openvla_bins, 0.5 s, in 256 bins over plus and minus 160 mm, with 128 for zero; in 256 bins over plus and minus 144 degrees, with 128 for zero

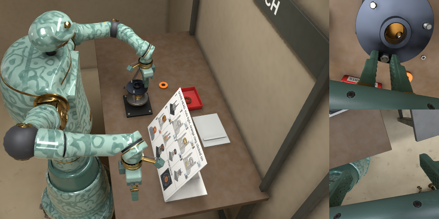R -104 244 1082, -4 67 74, 13 74 -66, 110. L -98 -134 1636, -4 67 74, -31 -71 63, 20. Base. Camera 1290, 5 -67 -74

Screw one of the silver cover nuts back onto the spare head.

128 128 128 128 128 128 255 128 128 128 130 91 87 47 128 128 128
